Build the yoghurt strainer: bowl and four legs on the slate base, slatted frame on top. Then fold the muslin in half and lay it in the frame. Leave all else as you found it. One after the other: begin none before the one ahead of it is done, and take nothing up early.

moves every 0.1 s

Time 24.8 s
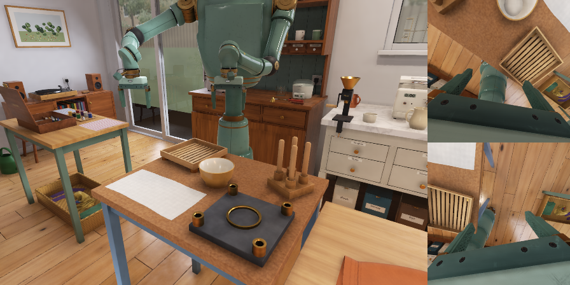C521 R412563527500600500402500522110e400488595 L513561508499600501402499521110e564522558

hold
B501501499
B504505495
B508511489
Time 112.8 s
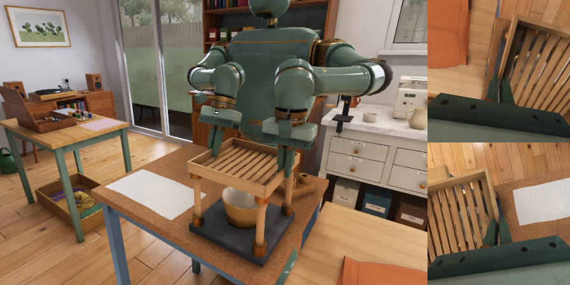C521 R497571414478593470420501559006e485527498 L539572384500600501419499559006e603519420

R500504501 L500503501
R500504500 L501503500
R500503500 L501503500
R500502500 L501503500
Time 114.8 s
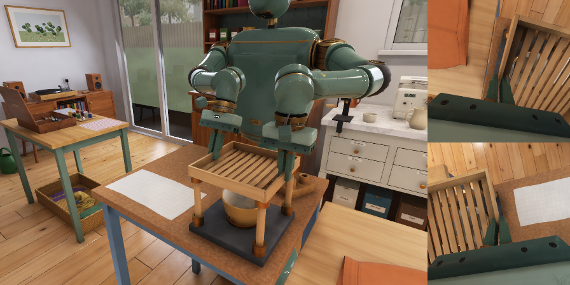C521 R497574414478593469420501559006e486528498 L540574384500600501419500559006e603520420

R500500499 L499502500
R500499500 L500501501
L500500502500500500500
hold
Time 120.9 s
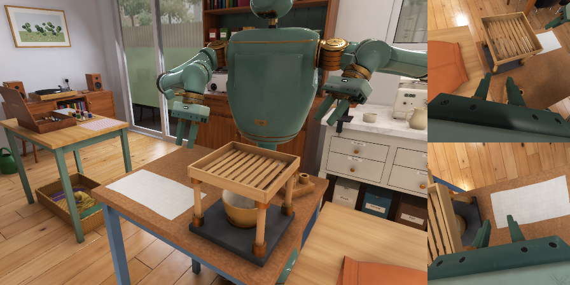C521 R475571430480594471420501560036e453534508 L571547415442577475460499592034e670516454

R481500515501505500500 L478499499500505500500 B500498524
R482500515501505500500 L479500498500505500500 B500499525
R482500515500505500500 L479500497500504501500 B499499525
R481500515500505500500 L479500498499505501500 B499498525
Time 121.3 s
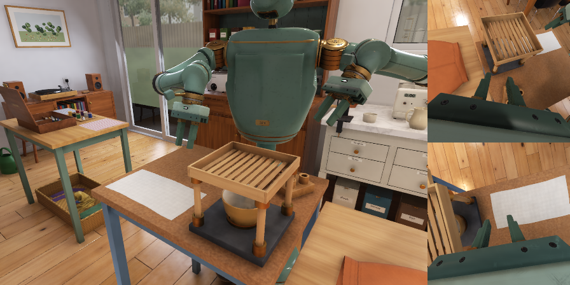C521 R475572430480594472420501560036e450534506 L571548414441577475460499591034e669520456

R481499516500505500500 L478499499499505500500 B499498526
R480499515500505500500 L477499499500505500500 B499498526
R481500515500505500500 L478499497500505500500 B499498526
R481500515501505500500 L478499498500505500500 B500499526
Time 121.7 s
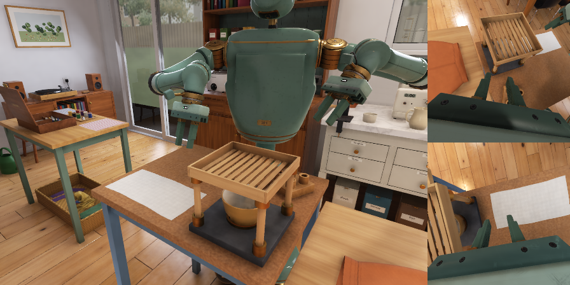C521 R475571430480594471420501559036e446533504 L571547415441577475460499592034e668522458

R481500515501505500500 L478499498500505500500 B500499525
R481500515500505500500 L479500498500505500500 B499498525
R481499515500506500500 L478500498499505500500 B499498525
R481499516500505500500 L478499499499505500500 B499498525
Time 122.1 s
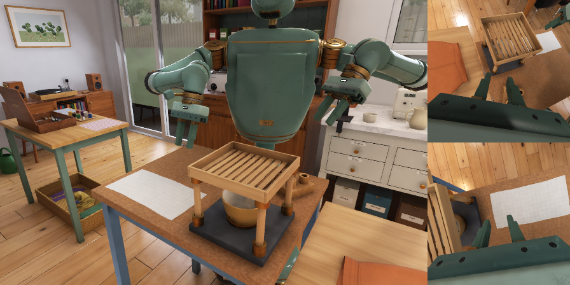C521 R475571430480594472420501560036e443532502 L571547415442577475460500592034e666524461

R482499514500505500500 L479499498500505500500 B500498524
R483500514500505500500 L480500498500504500500 B500499524
R483500513501505500500 L480500498500504500500 B499499523
R484500513501504500500 L482499499500504501500 B499499522
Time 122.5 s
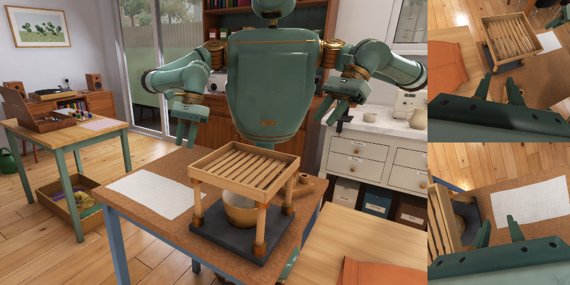C521 R475571430480594472420501560036e440531500 L571548414442577475460499592034e664525463

R483499514500504500500 L482498500500504501500 B500498522
R484500513500504500500 L482499498500504500500 B500498521
R485500511500504500500 L482500498500504500500 B499499520
R486500511500504500500 L484500499499504500500 B499499519
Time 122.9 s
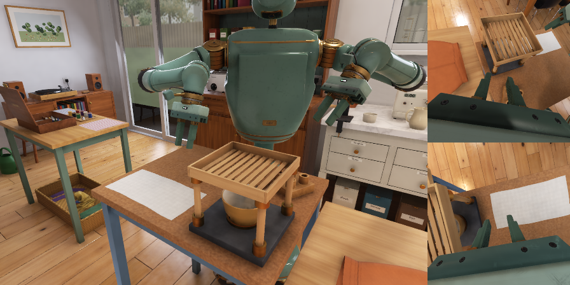C521 R475572430481594472420501559036e438529499 L571548414442577475460499591034e662525466

R487499511500504501500 L486499500499504500500 B500499518
R488499510500503500500 L486499499500503500500 B500499516
R488500509501503500500 L486500498500503500500 B499499515
R489500509501503500500 L488500499500503500500 B499499514
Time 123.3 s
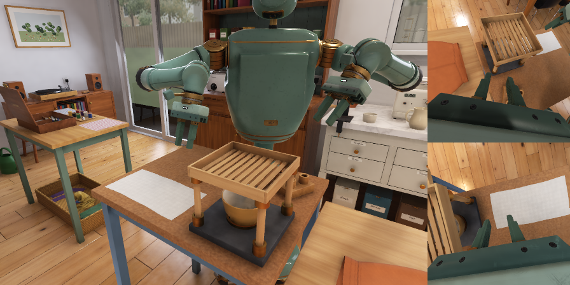C521 R475571430480594472420501559036e436528497 L571548414442577475460499592034e661526468

R491499508500503500500 L489499500500503500500 B500499513
R491499507 L490499499500502500500 B500499512
R492500506500502500500 L491500498500502500500 B500499511
R493500506500502500500 L492500500 B500500509
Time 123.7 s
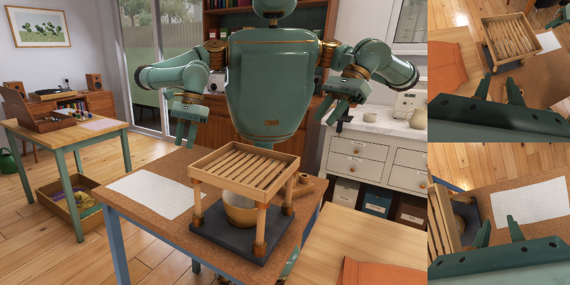C521 R475571430480594472420501559036e435526496 L571547414442577475460499592034e660526469

R495499505500502500500 L494499501500501500500 B500500507
R496499504 L496499500500501500500 B499500506
R496500503500501500500 L496500499 B500499505
R497500502 B500499504
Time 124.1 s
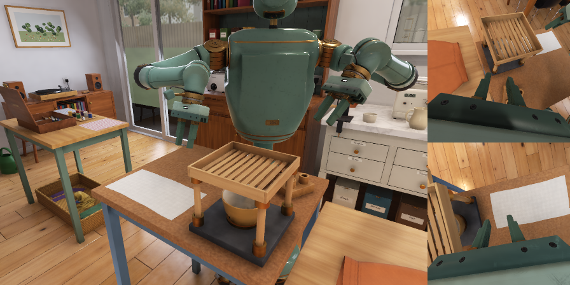C521 R475571430480594472420501560036e435526496 L571547414442577475459499591034e659526470

L498499500
hold
hold
hold
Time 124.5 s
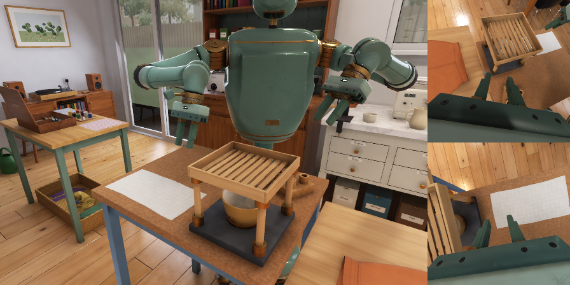C521 R475571430480594472420501559036e435526496 L571547415442577475459499591034e659525470

hold
R500505499501500499504
R500510499503500498500
R499516498504500497500
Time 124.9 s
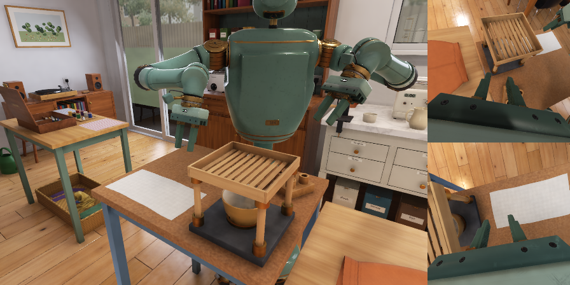C521 R475574429482595475420501559040e435526496 L571547415442577475459499591034e659525470

R499519497505500497500
R499522496505500496500
R500525496506500496500
R499528495506500495500
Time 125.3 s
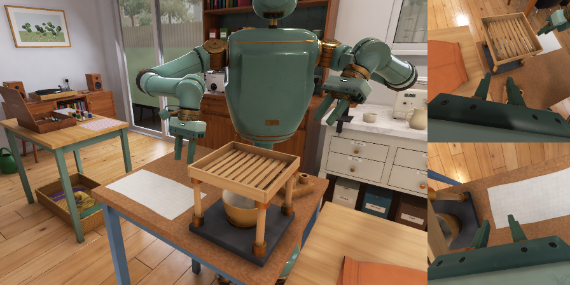C521 R475584428488598483420501560040e437530494 L571547414442577475459499591034e659525470

R499531495507500495500
R499532496508500495500
R500532497508500495500
R500531498506500495500
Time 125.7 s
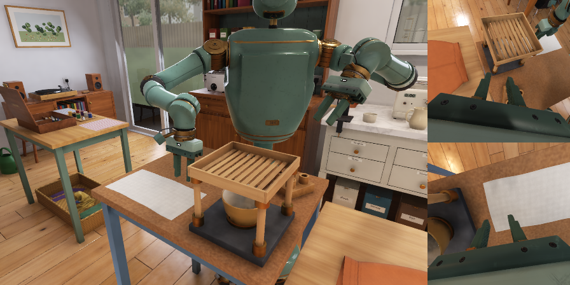C521 R474598426495600494420500560040e441536492 L571547414442577475459499591034e659525470

R502530499505500496500
R501527498503500497500
R500525497
R499522497500500499500
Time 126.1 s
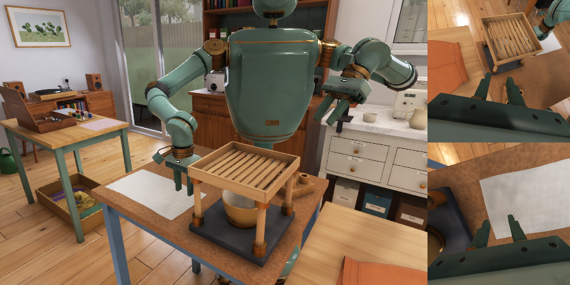C521 R474609425499600498420500560040e445541490 L571547414442577475459499591034e659525470

R500519499501500500500
R500515500
R500512500500500500500
R500510499500500499500
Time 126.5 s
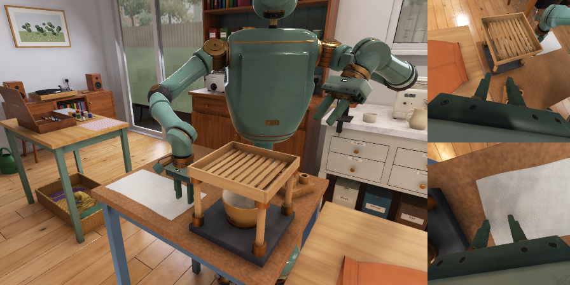C521 R474616424500600499420500560040e448544489 L571547414442577475459499591034e659525470

R500508500
R499504500
hold
hold
hold
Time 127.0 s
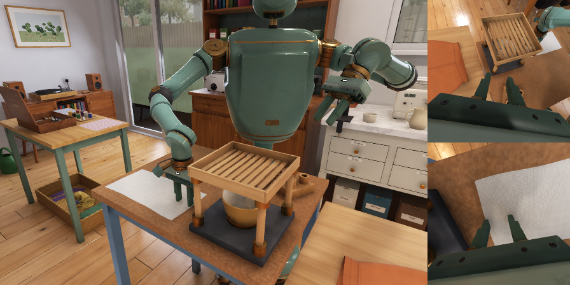C521 R474618424500600500420500560040e449545489 L571547414442577475459499591034e659525470

hold
R500502501
R500504501
R500504501
R499504501
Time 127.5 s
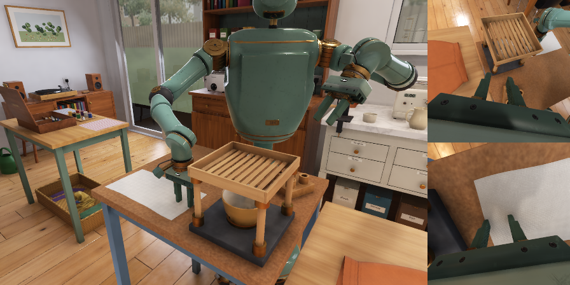C521 R474619424500600499420501560040e449545489 L571547415442577475459499591034e659525470

R499505501
R499506500
hold
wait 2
R499504500
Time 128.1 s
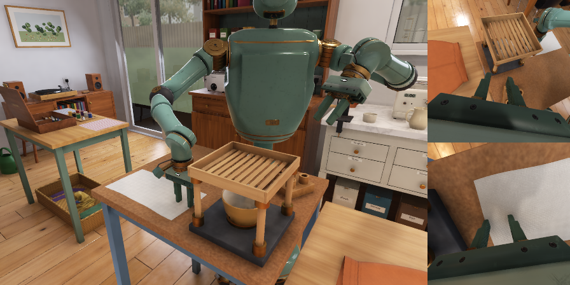C521 R474619424500600499420501560040e449546489 L571547415442577475459499591034e659525470

R500502500
R500501500
hold
hold
R500501500500500500497
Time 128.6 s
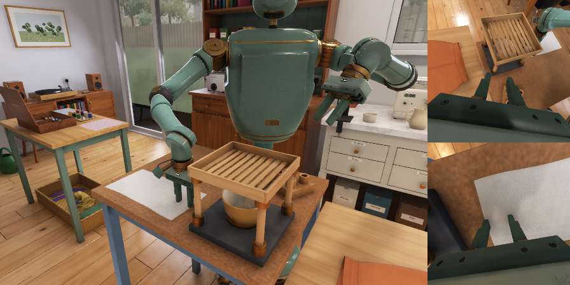C521 R474619424500600500420501560040e449546489 L571547415442577475459499591034e659525470

hold
hold
R499501501500500501497
hold
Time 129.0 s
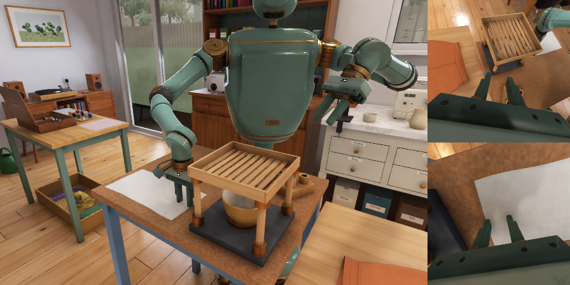C521 R474619424500600499420500560034e449546489 L571547414442577475459499591034e659525470

R499501501500500500497
hold
R499501501500500500497
hold
